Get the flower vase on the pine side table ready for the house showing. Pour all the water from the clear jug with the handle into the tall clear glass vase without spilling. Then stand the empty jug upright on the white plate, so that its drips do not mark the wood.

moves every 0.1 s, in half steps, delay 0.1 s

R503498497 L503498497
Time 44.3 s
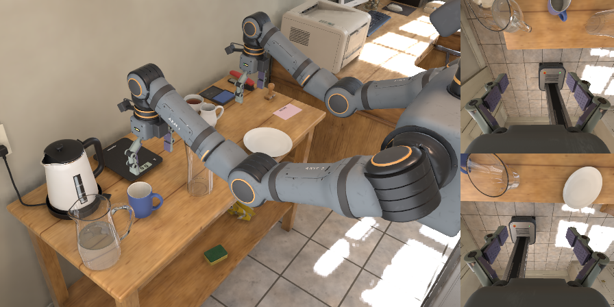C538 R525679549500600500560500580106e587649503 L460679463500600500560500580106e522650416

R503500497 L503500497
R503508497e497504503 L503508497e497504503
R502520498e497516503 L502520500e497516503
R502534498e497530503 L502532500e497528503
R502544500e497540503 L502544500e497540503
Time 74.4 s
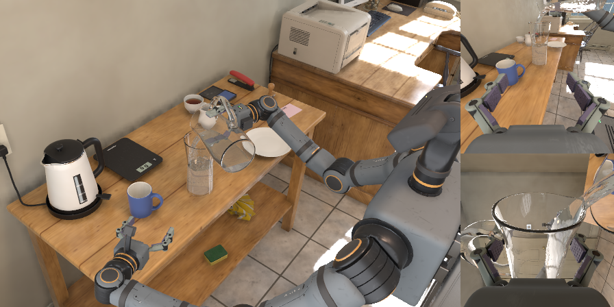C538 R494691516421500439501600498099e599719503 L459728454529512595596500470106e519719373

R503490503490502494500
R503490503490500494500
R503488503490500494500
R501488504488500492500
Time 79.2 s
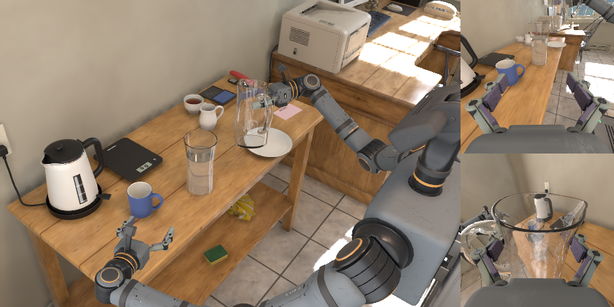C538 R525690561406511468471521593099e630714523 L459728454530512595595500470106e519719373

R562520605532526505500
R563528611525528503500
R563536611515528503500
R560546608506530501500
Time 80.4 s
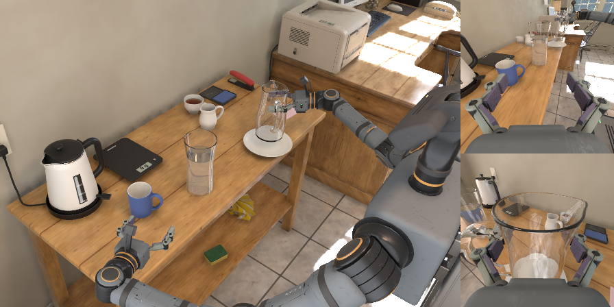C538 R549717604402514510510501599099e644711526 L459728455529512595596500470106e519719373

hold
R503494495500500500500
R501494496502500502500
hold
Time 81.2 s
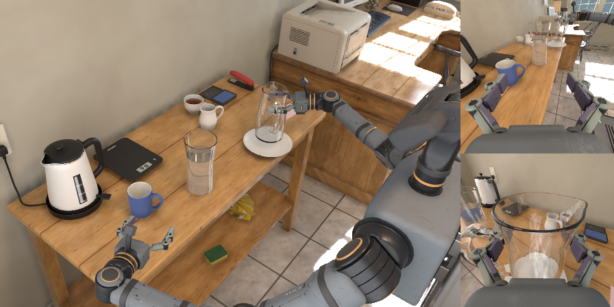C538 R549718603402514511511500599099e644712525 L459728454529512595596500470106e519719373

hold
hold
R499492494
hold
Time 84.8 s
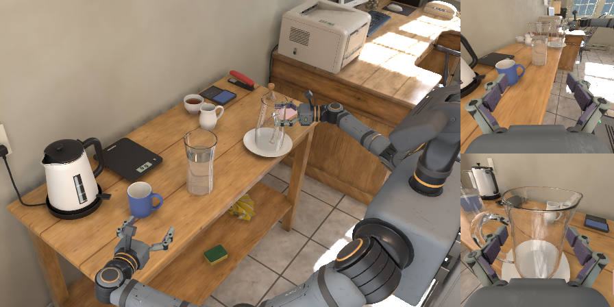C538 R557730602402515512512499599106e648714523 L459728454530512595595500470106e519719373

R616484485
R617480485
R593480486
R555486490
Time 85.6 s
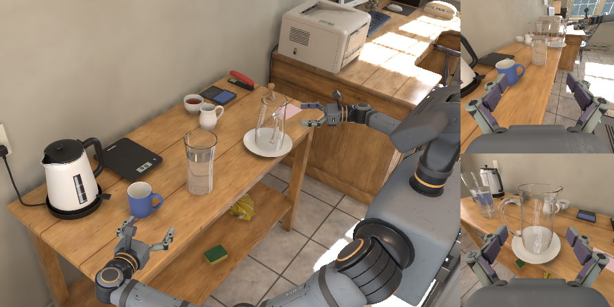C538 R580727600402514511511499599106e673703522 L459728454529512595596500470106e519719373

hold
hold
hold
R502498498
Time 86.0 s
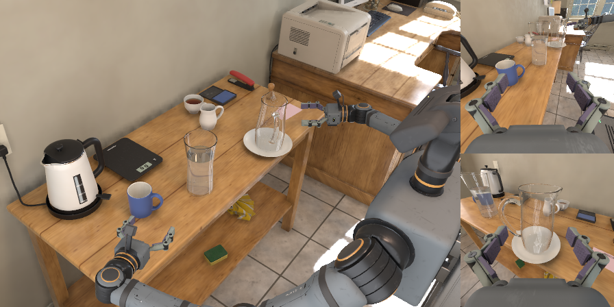C538 R580727600402514511511499599106e673703522 L459728454529512595596500470106e519719373

hold
hold
hold
hold
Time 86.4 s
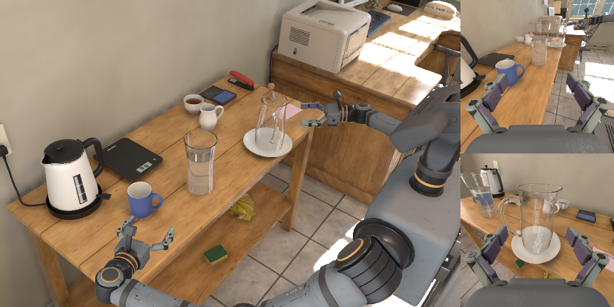C538 R580727600402514511511499599106e673703522 L459728454529512595596500470106e519719373

hold
hold
hold
hold
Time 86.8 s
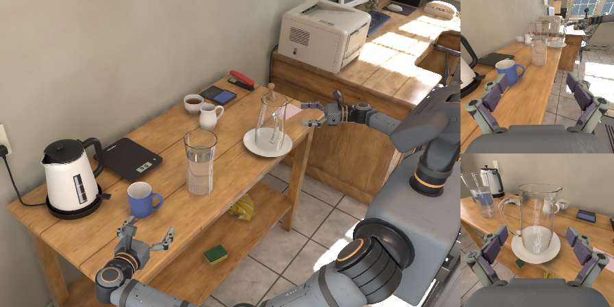C538 R580727600402514511511499599106e673703522 L459728454529512595596500470106e519719373

hold
hold
hold
hold
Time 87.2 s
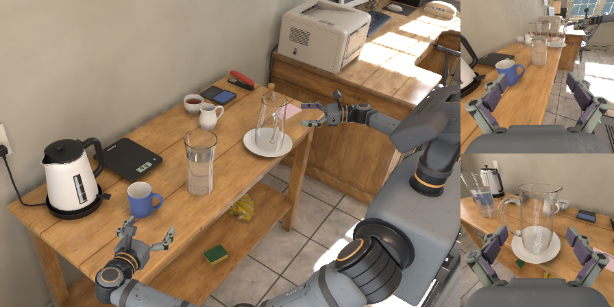C538 R580727600402514511511499599106e673703522 L459728454529512595596500470106e519719373

hold
hold
hold
hold
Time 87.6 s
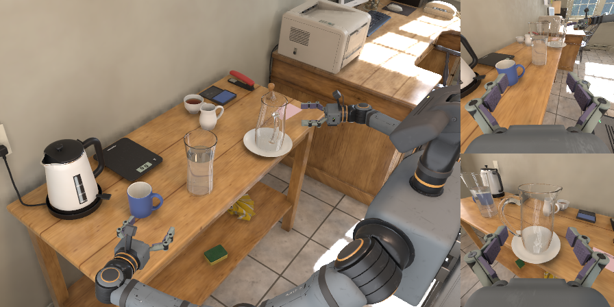C538 R580727600402514511511499599106e673703522 L459728454529512595596500470106e519719373

done
